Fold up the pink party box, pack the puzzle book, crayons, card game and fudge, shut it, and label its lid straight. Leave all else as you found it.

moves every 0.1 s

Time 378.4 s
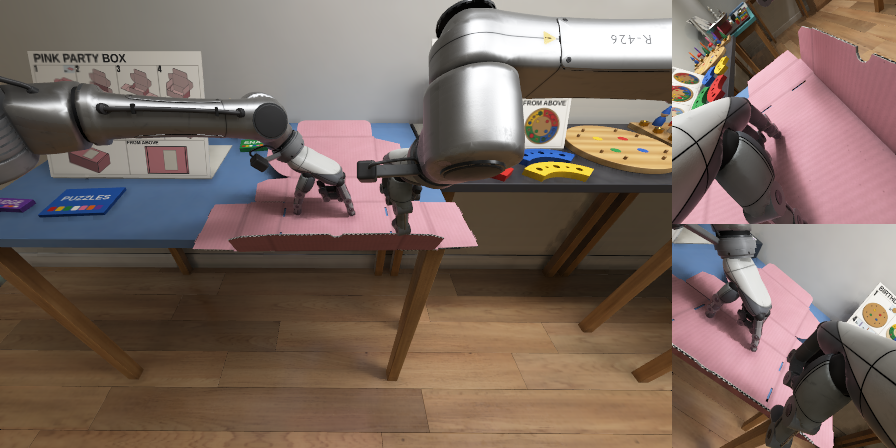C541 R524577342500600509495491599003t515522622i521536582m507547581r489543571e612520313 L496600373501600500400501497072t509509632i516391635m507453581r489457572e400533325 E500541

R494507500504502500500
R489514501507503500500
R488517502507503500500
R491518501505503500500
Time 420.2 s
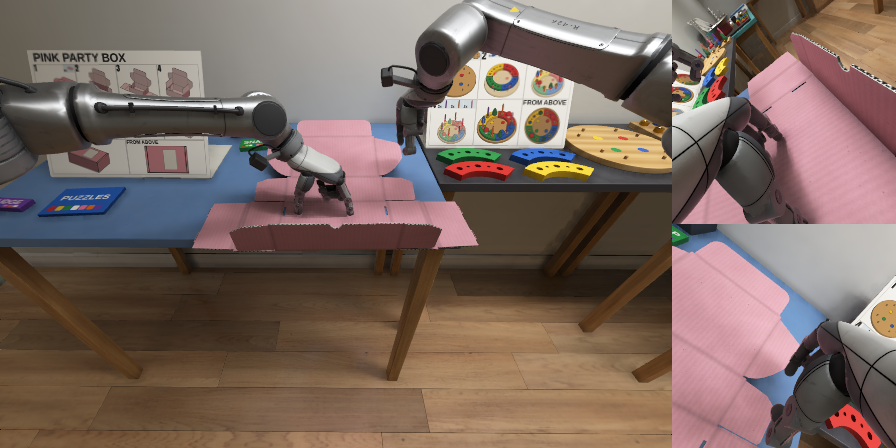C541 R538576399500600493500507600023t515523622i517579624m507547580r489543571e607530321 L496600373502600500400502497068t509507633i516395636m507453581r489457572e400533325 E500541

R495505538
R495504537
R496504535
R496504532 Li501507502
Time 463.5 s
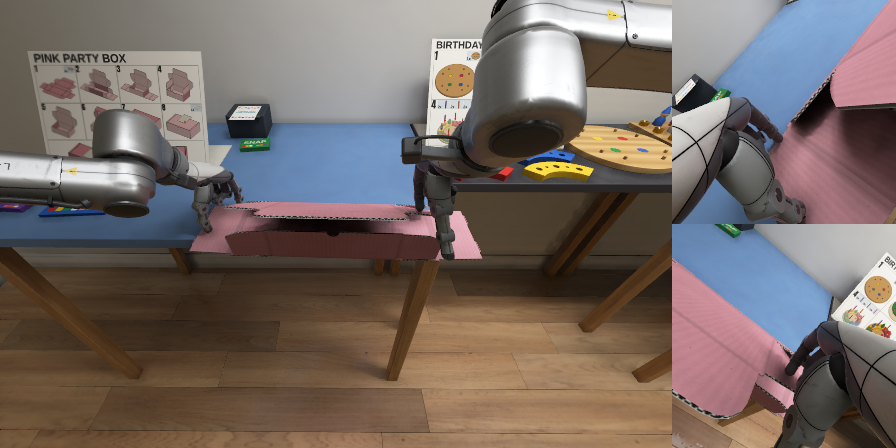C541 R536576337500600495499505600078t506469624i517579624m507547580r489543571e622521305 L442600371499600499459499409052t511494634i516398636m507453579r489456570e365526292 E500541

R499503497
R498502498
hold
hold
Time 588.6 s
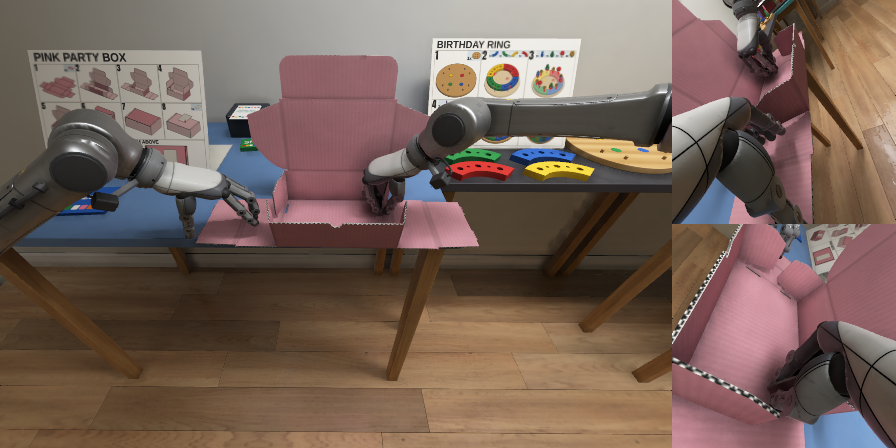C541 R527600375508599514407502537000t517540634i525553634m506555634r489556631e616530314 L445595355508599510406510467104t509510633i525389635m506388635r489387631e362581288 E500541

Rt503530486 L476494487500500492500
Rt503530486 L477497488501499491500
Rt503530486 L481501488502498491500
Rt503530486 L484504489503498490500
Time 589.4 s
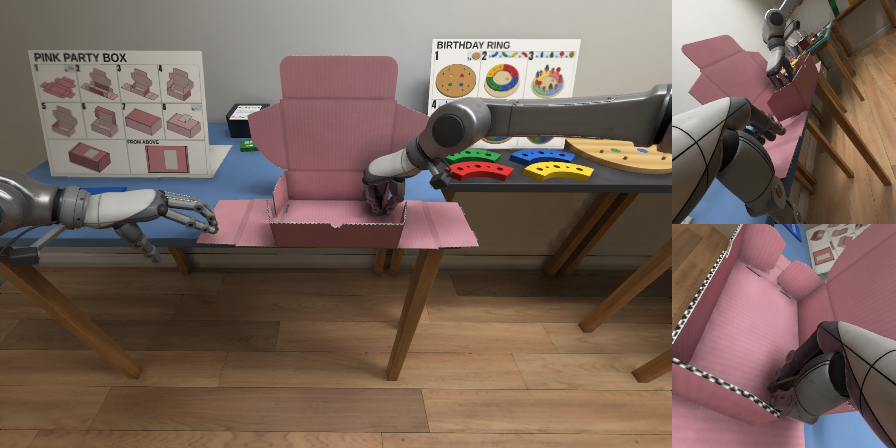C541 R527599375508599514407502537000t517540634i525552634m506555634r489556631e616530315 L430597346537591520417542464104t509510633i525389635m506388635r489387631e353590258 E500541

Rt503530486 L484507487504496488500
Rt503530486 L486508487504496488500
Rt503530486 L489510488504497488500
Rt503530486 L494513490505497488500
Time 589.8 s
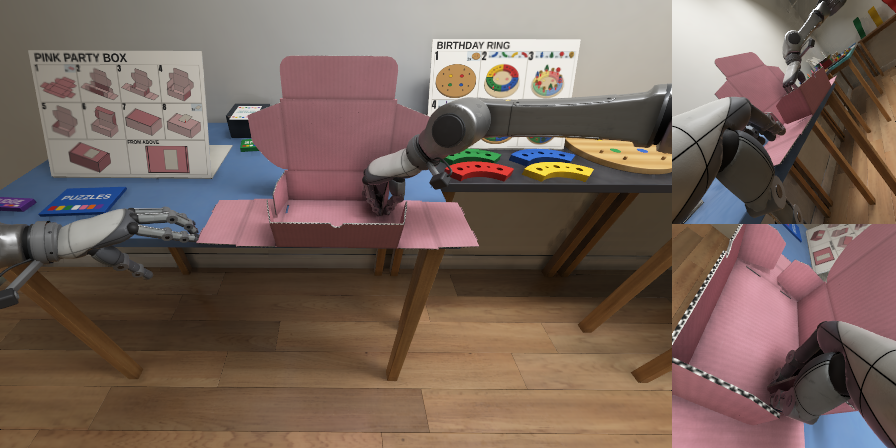C541 R527599375508599514407502537000t517540634i525552634m506555634r489556631e616530315 L424600341551581529428559463104t509510633i525389635m506388635r489387631e356602242 E500541

Rt503530486 L502515492506496488500
Rt503530486 L507517493507497489500
Rt503530486 L509518494507497489500
Rt503530486 L509518495507497489500
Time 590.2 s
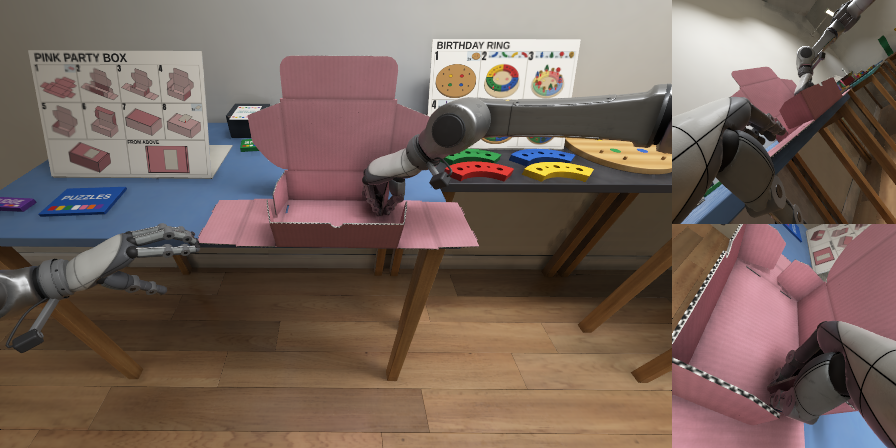C541 R527599375508599514407502537000t517540634i525552634m506555634r489556631e616530315 L427607338563567539442574466104t509510633i525389635m506388635r489387631e366617232 E500541

Rt503530486 L509518495507497489500
Rt503530486 L509518495507497490500
Rt503530486 L509516496506497490500
Rt503530486 L508515497505497491500
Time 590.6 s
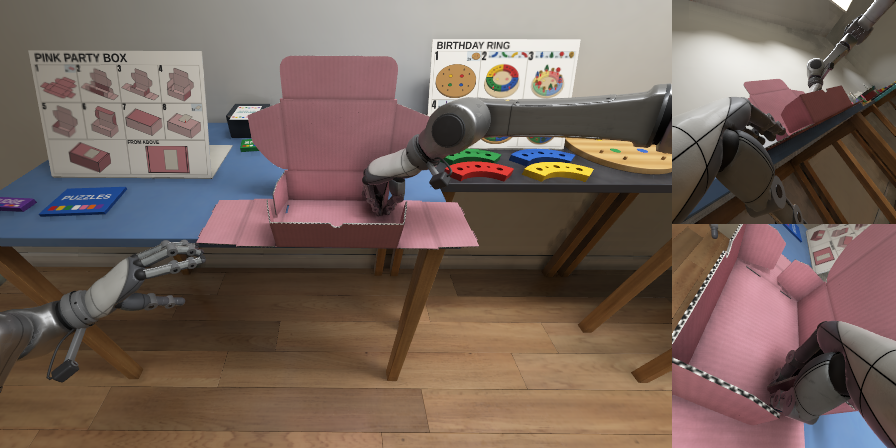C541 R527599375508599514407502537000t517540634i525552634m506555634r489556631e616530315 L430614337570552549457586472104t509510633i525389635m506388635r489387631e380631225 E500541

Rt503530486 L507515497505498491500
Rt503530486 L507514499506498491500
Rt503530486 L507513503506498492500
Rt503530486 L508510507505497493500
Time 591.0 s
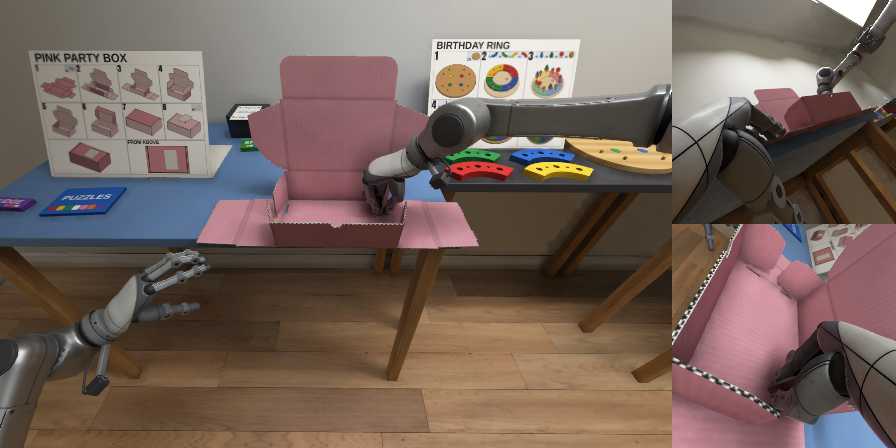C541 R527599375508599514407502537000t517540634i525552634m506555634r489556631e616530315 L433620338574538555469593479104t509510633i525389635m506388635r489387631e394640223 E500541

Rt503530486 L509508509505497493500
Rt503530486 L508505508504498495500
Rt503530486
Rt503530486 L501500501
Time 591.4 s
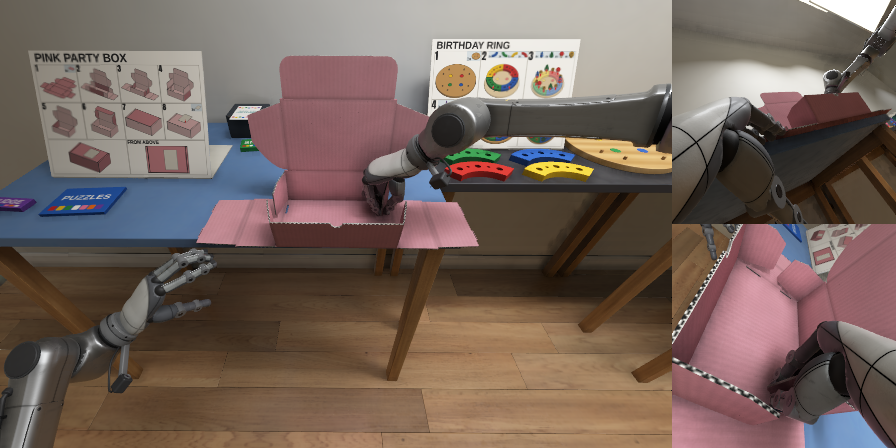C541 R527599375508599514407502537000t517540634i525553634m506555634r489556631e616530315 L435621340575531559475595482104t509510633i525389635m506388635r489387631e402644225 E500541

Rt503530486
Rt503530486
Rt503530486 L501499502
Rt503530486 L502499506499500499500
Rt503530486 L502499509
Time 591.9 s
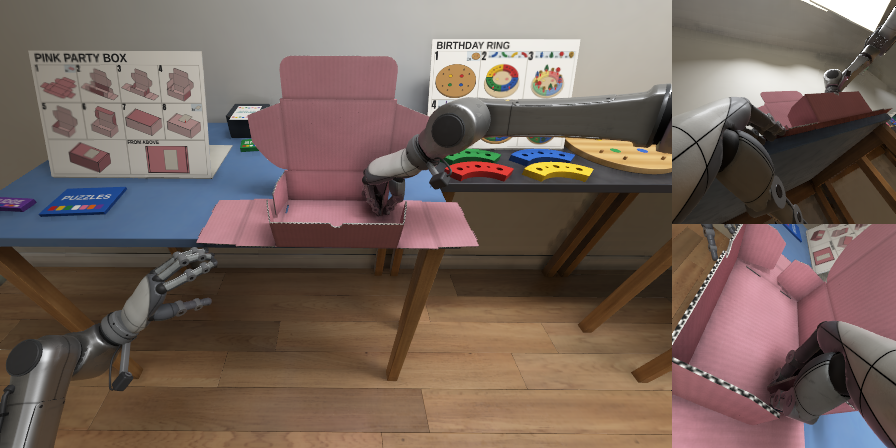C541 R527599375508599514407502537000t517540634i525553634m506555634r489556631e616530315 L436621342575531559476595481104t509510633i525389635m506388635r489387631e402644226 E500541

Rt503530486 L501498509
Rt503530486 L501498507
Rt503530486 L501499504
Rt503530486 L501498502
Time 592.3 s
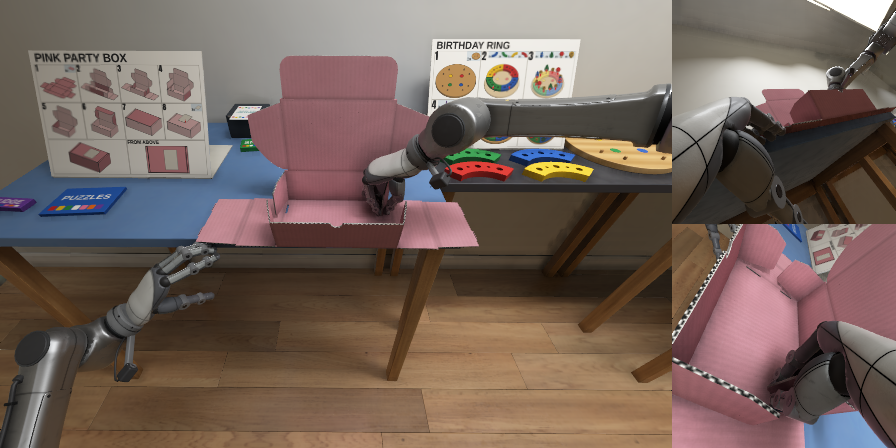C541 R527599375508599514407502537000t517540634i525553634m506555634r489556631e616530315 L436621345575530558476595481104t509510633i525389635m506388635r489387631e401644229 E500541

Rt503530486 L501495500e495497501
Rt503530486 L500492499
Rt503530486 L499490499500500501500
Rt503530486 L500488500499501501500
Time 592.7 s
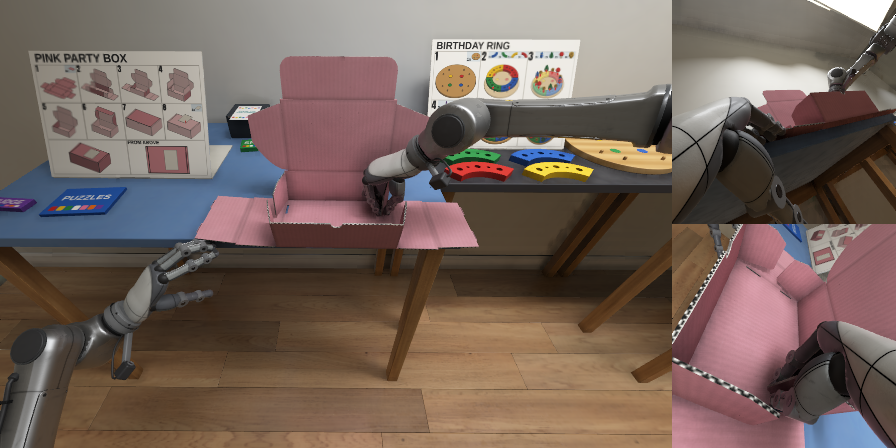C541 R527600375508599514407502537000t517540634i525553634m506555634r489556631e616530315 L436618345575531558476595481104t509510633i525389635m506388635r489387631e399643229 E500541

Rt503530486 L501486500
Rt503530486 L501484501499502501500
Rt503530486 L499482502498503503500
Rt503530486 L498481503498505504500r499500500
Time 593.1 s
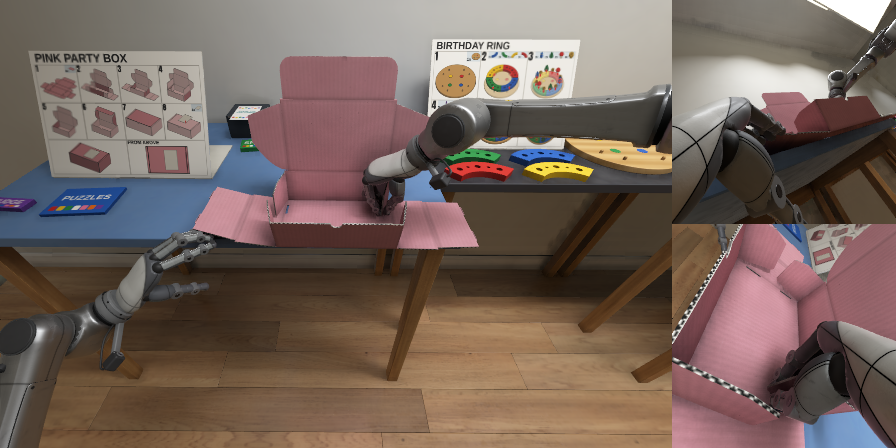C541 R527600375508599514407502537000t517540634i525552634m506555634r489556631e616530315 L436612345576534555472594480104t509510633i525389635m506388635r489387631e393640232 E500541

Rt503530486 L499481503497508504500
Rt503530486 L499485502498508503500
Rt503530486 Lm500498500
Rt503530486
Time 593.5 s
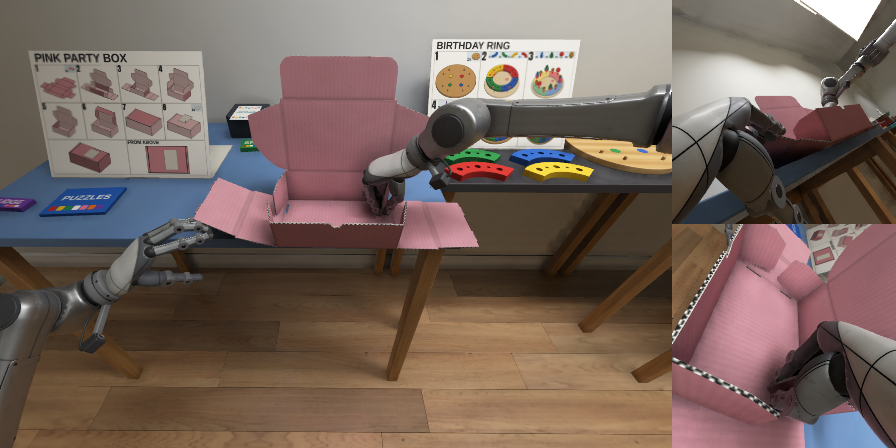C541 R527600375508599514407502537000t517540634i525552634m506555634r489556631e616530315 L435606346579539547466592480104t509510633i525389635m507389635r488387631e386636238 E500541

Rt503530486 L501499500500500500500m500497500
Rt503530486
Rt503530486 L503494501499502501500t501494501i500502500m500503500r500504500
Rt503530486 L506485504498506503500t501491501i500505500m500507500r500507500
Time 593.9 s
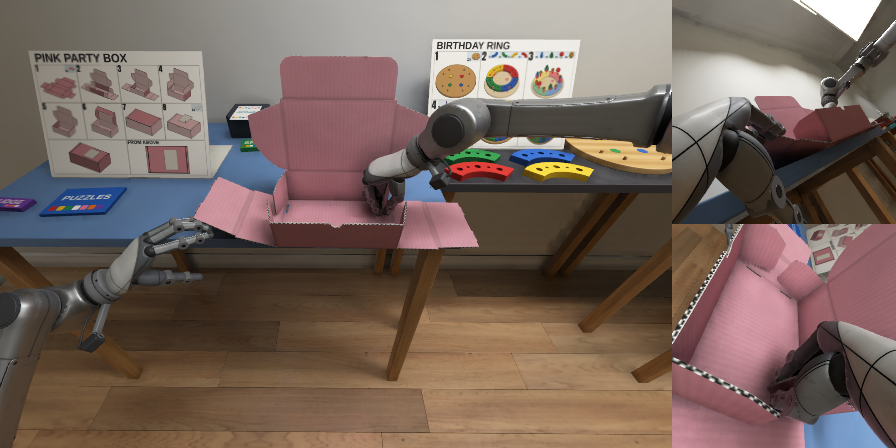C541 R527600375508599514407502537000t517540634i525552634m506555634r489556631e616530315 L436605346580539546466592480103t509509633i525391636m507390635r488388631e386636239 E500541

Rt503530486 L507478505498510504500t502489501i500507500m500510500r500510500
Rt503530486 L506477505498511505500t502490500i500504499m499510500r500510500e478480529
Rt503530486 L505477505498511505500t501491500i500503498m499505500r500511500
Rt503530486 L506476505498512506500t500497500i500504499m499504500r500505500
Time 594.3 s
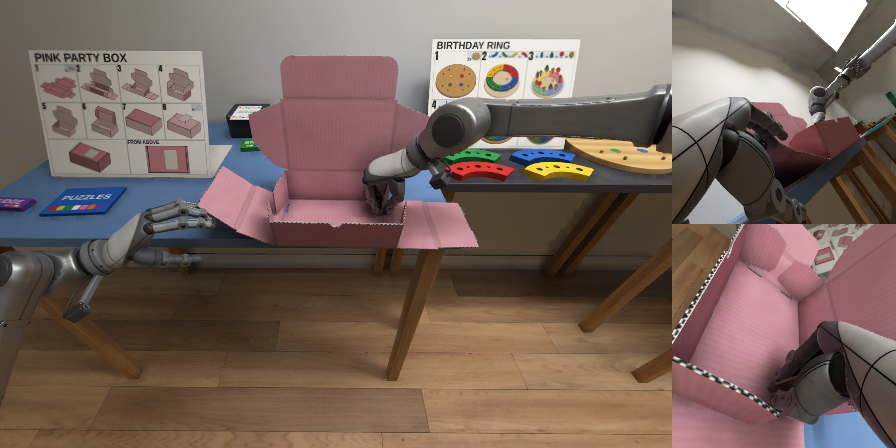C541 R527599375508599514407502537000t517540634i525553634m506555633r489556631e616530315 L438596347583546532457589484077t511495634i524399636m507403635r488402631e377628251 E500541

Rt503530486 L508476504498513506500t500497500i500502500m500502500r500503500
Rt503530486 L508479503498513506500i500504500
Rt503530486 L508481503498513506500
Rt503530486 L509482504498512506500
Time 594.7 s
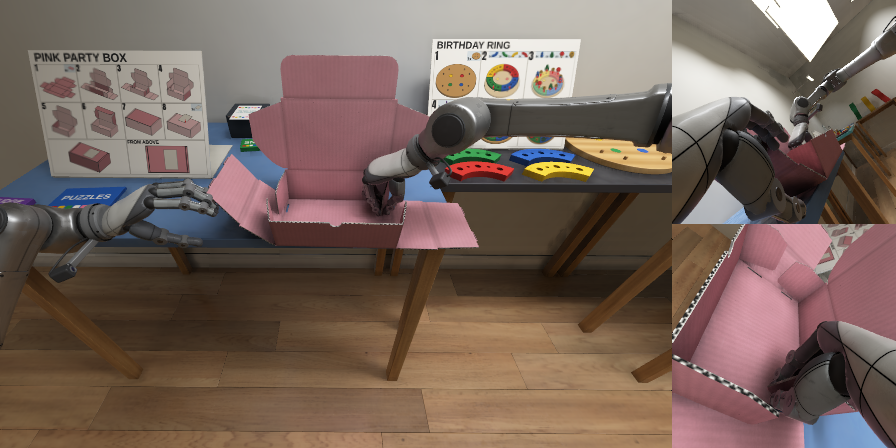C541 R527599375508599514407502538000t517540634i525553634m506555633r489555631e616530315 L441587348583554514447584491071t512492634i524404636m507406635r488405631e373618265 E500541

Rt503530486 L510483506499512507500t500498500i500499500m499501500
Rt503530486 L512484508500513507500t500493500i500502500m499502500
Rt503530486 L513486511500510506500t500489499i500504500m499503499
Rt503530486 L515488512500505504500t500502500i500502500m499499500
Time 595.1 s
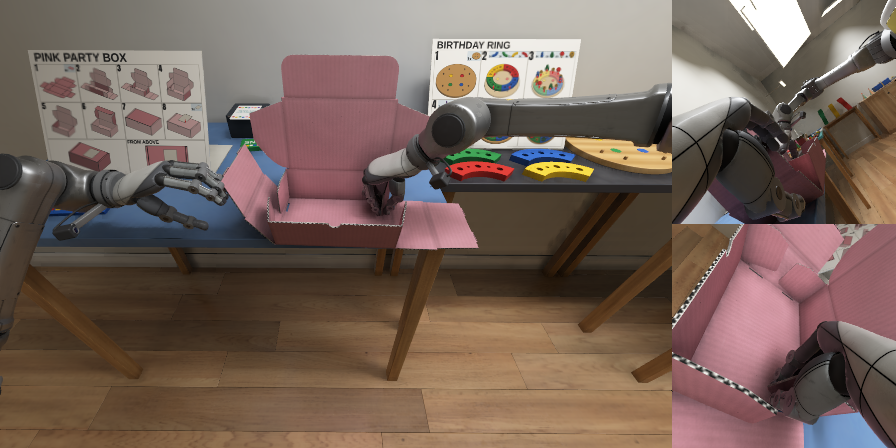C541 R527599375508599514407502538000t517540634i525553634m506554633r489555631e616530315 L445581351578562499438578501063t513486634i524406636m507408635r488406631e373609280 E500541

Rt503530486 L516490512500502504500m499497500
Rt503530486 L516491512500500504500
Rt503530487 L516491512500500503500
Rt503530487 L516491511500499503500
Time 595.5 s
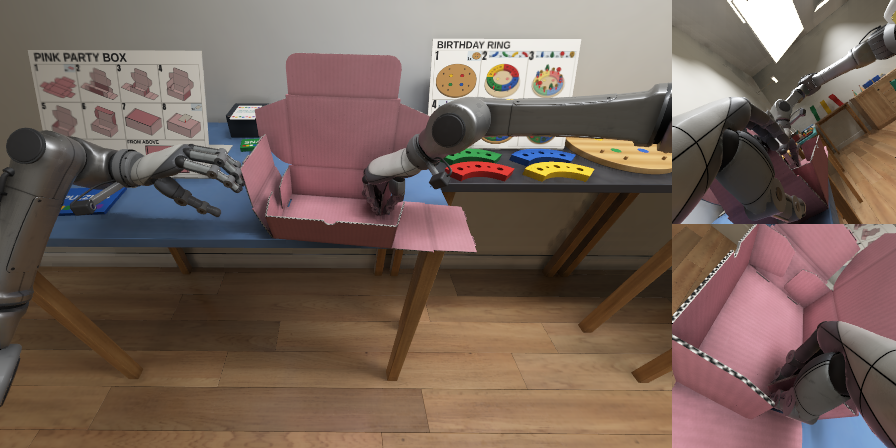C541 R527599375508599514407502538000t517540634i525554635m506554633r489554630e616530314 L452577356575566497434575503069t512492634i524406636m507407635r488405631e376605289 E500541

Rt503530487 L516493509500499503500m499497501e503489514
Rt503530487 L516494508500499503500
Rt503530487 L515495508500499503500
Rt503530487r500499500 L514496508m498497500
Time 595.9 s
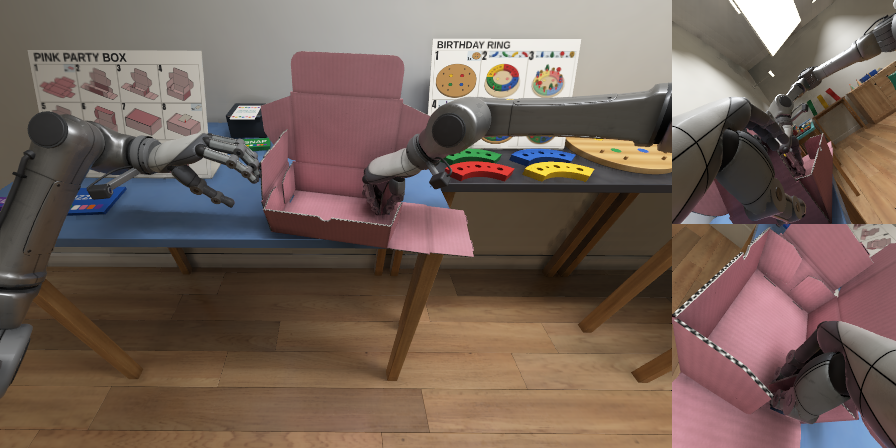C541 R527599375507599514408502538000t517540634i525554635m506554633r489553630e616530314 L458575359572570497430572502069t512492634i524406636m507406636r488405631e377601295 E500541

Rt503530487 L511498507500499501500
Rt503530487 L509498504
Rt503530486r500499500 L506498502500500501500m498496500
Rt503530486
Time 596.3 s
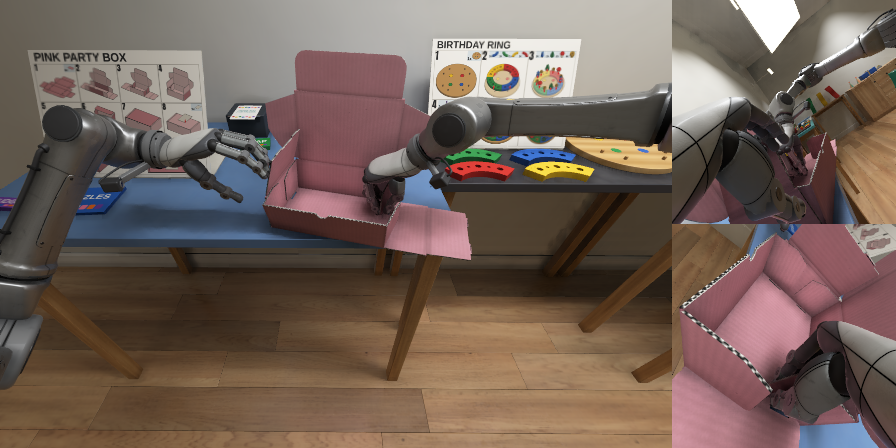C541 R527599375507599514408502538000t517540634i525555635m506553633r489552630e616530314 L462574361571571497429571503069t512492634i524406636m507408635r488405631e379600298 E500541

Rt503530486 Lm498494500
Rt503530486r500499500
Rt503530486
Rt503530486 L500500502500503500500
Rt503530486r500499499 L498500505500511500500m499494501
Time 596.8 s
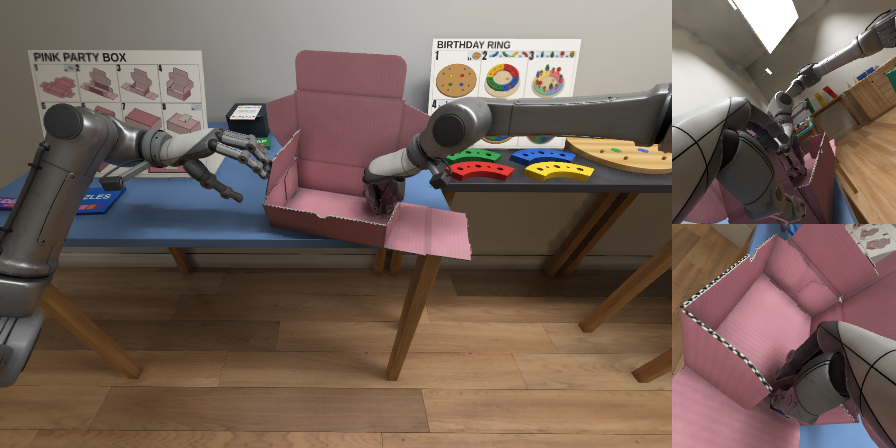C541 R527599375507599514408501538000t517541634i525555635m506553633r489551630e616530314 L461574362571571496429571504070t512492634i524406636m506406635r488405631e380599299 E500541

Rt503530486 L498500507499516500500m499494501
Rt503530486 L498500508499518500500
Rt503530486 L498500507500518500500
Rt503530486 L499499506500516500500m500499500
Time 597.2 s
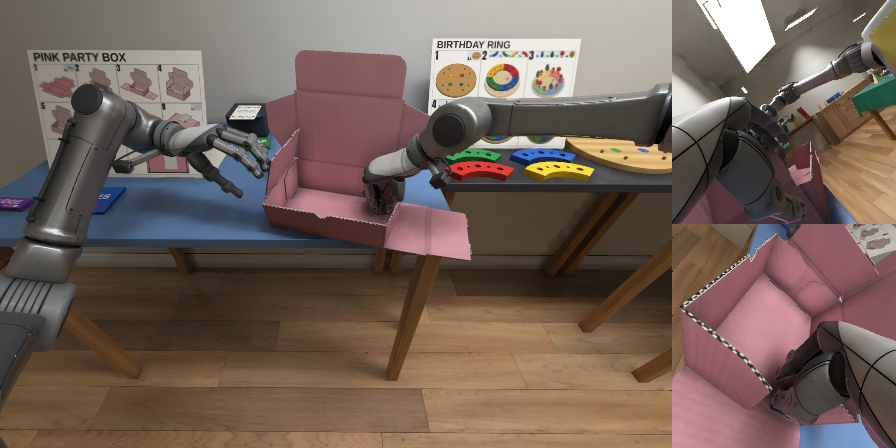C541 R527599375507599514408501538000t517541634i525555635m506553633r489551630e616530314 L460575364568570478433571521072t512492634i524406636m505402636r488405631e388594309 E500541

Rt503530486 L500499506500514500500
Rt503530486 L501500507500513501500m501501500
Rt503530486 L503500509500509501500m501502500
Rt503530486 L506500512m501503500
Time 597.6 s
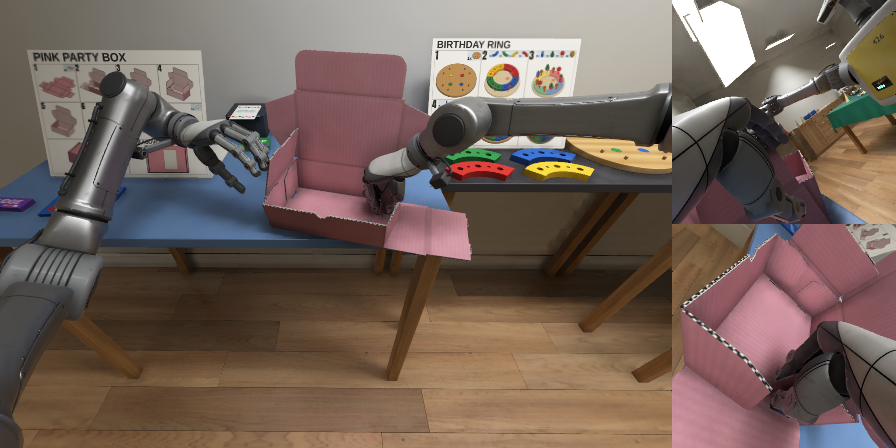C541 R527599375507599514408501538000t517541634i525555635m506553633r489551630e616530314 L459575367563570466438572533072t512492634i524406636m507402636r489405631e397589318 E500541

Rt503530486 L507500515m499504500
Rt503530486 L508500518500499501500
Rt503530486 L509501519500496501500m497503499
Rt503530486 L510501517501493502500m497502499
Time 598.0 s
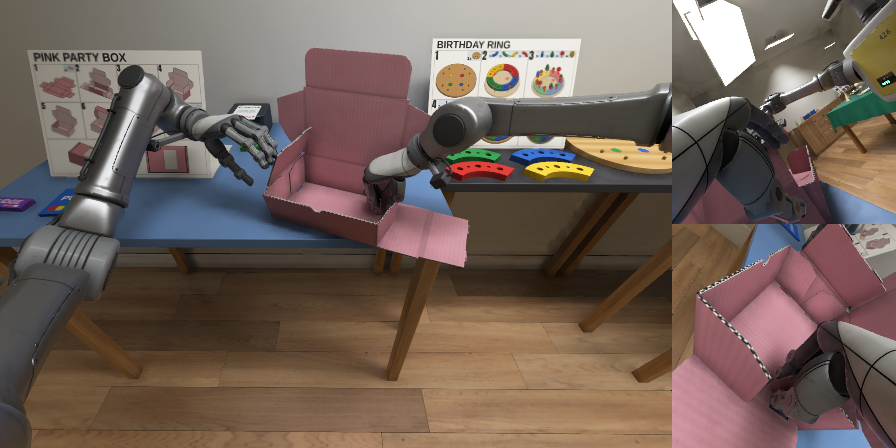C541 R527599375507599514408501538000t517540634i525555635m506552633r489551629e616530314 L462575374563570467438571532070t512492634i524406636m508406635r488405631e402584323 E500541

Rt504530486 L510500514501490502500
Rt504531486 L511499510501488502500
Rt504531486 L509500506501490502500m497496501
Rt504531486 Lm497493502
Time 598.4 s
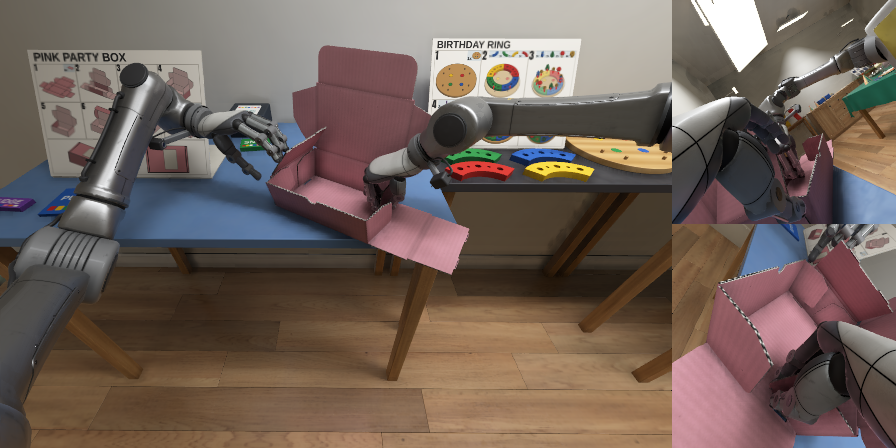C541 R527599375507599514408501539000t517539634i525556635m506551632r489551629e617530314 L466575379565572477432569524067t512492634i524406636m507412634r488405631e401585322 E500541

Rt504531486 Lm497491502
Rt504531486 Lm498490502
Rt504531486 Lm498490501
Rt504531486 Lm498490501
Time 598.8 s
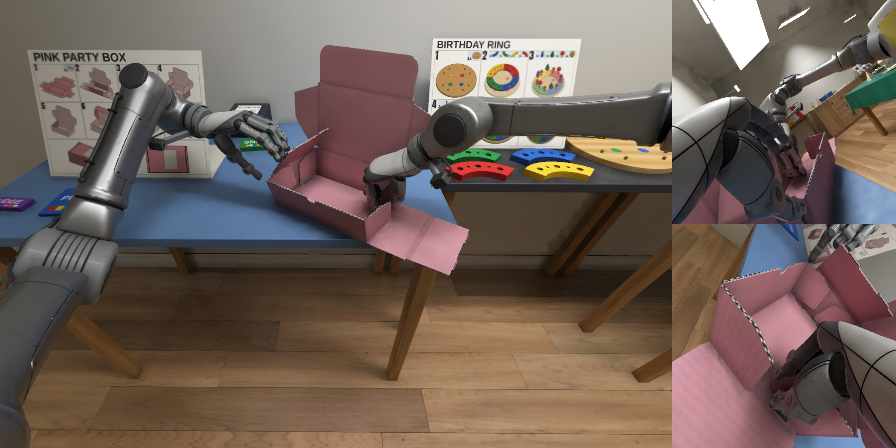C541 R527599375507599514408501539000t517539634i525556635m506551632r489551629e617530314 L466575380565573478432569524068t512492634i524406636m506409635r488405631e401586321 E500541

Rt504531486 Lm498490501
Rt504531486 L502500501500501500500m498490501
Rt504531486 L501501501500504500500
Rt504531486 L501502501499506501500m498491500
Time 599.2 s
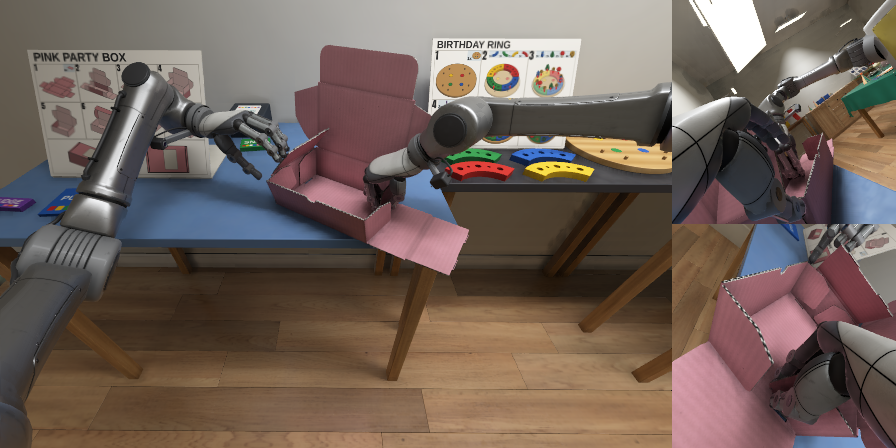C541 R527599375507599514408501539000t517539634i525556635m506551632r489551629e617530314 L466575380564572475433569527071t512492634i524406636m506404636r488405631e402585322 E500541

Rt504531486 L501502501499507501500
Rt504531486 L500502500500505500500
Rt504531486 Lm499497500
Rt504531486 Lm500498500
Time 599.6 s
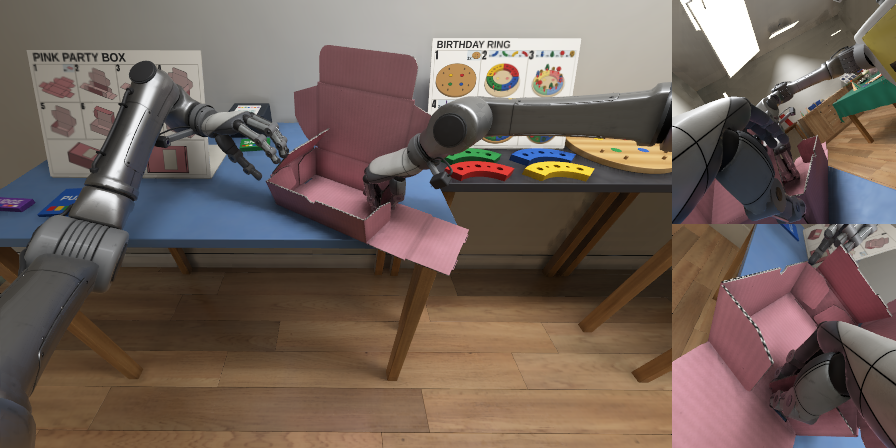C541 R527599375507599514408501539000t517539634i525556636m506551632r489551629e616530314 L465576380563572471434569530072t512492634i524406636m505401635r488405631e405582325 E500541

Rt504531486 Lm501500500
Rt504531486 Lm501501501
Rt504531486 Li501513500m501511500
Rt504531486 Li504506502m501509502
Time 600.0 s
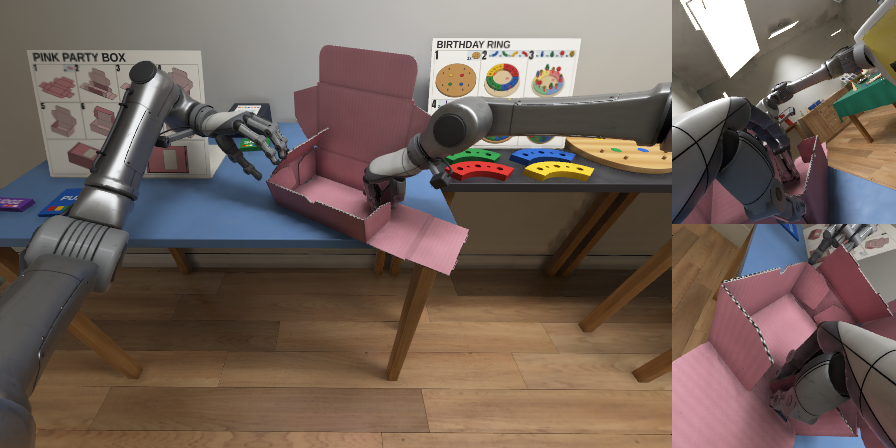C541 R527599375507599514408501539000t517539634i525556636m506551632r489551629e616530314 L465576380563572471434569530066t512492634i525413636m506407636r488405631e405582325 E500541

Rt504531486 Li503514499m501513498
Rt504531486 Li500513499m499513498
Rt504531486 Li499513498m499513497
Rt504531486 Li498513497m499512496
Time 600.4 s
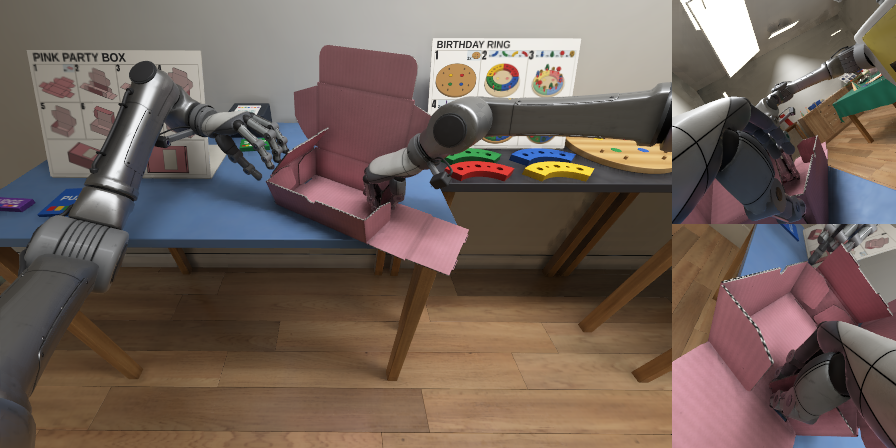C541 R527599375507599514408501539000t517539634i525556636m506551632r489551629e616530314 L465576380563572471434569530051t512492634i527428635m506422634r488405631e405582325 E500541

Rt504531486 Li498512497m500512496
Rt504531486 Li498512496m500512495
Rt504531486 Li498512496m500511495
Rt504531486 Li498512495m500511494
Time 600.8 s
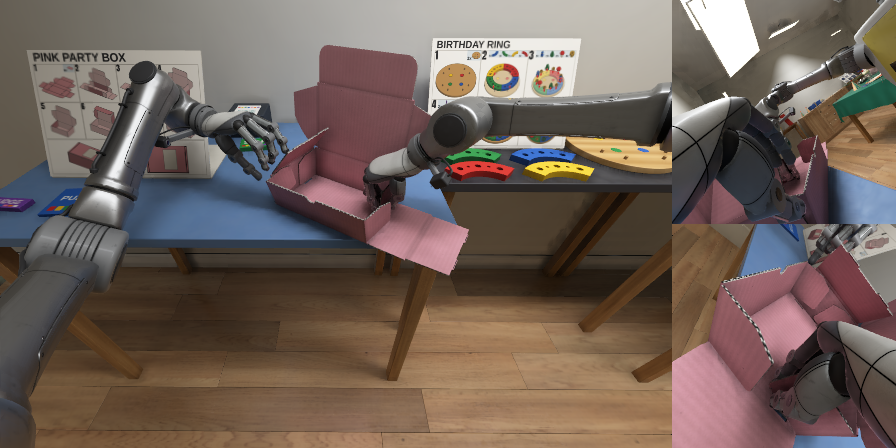C541 R527599375507599514408501539000t517539634i525556636m506551632r489551629e616530314 L465576380563572471434569530035t512492634i524444630m506438627r488405631e405582325 E500541

Rt504531486 Li498511494m500510494
Rt504531486 Li498511493m500510493
Rt504531486 Li498510493m500509493
Rt504531486 L501500500i499508494m499509493
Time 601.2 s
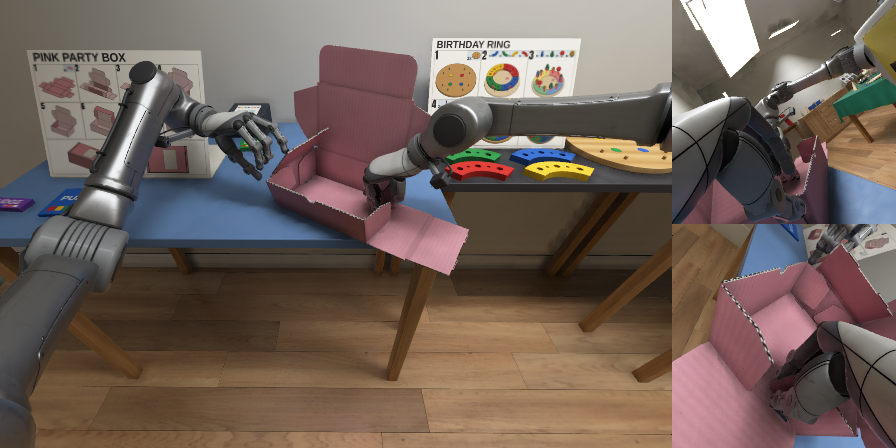C541 R527599375507599514408501539000t517539634i525556636m506551632r489551629e616530314 L465576380563572471434569530021t512492634i521458621m506450618r488405631e405582325 E500541

Rt504531486 L502500502i499505495m499508492
Rt504531486 L503501504i500503496m498508492
Rt504531486 L504501504i500502496m500507491
Rt504531486 L504500504500500501500i500502496m501507491
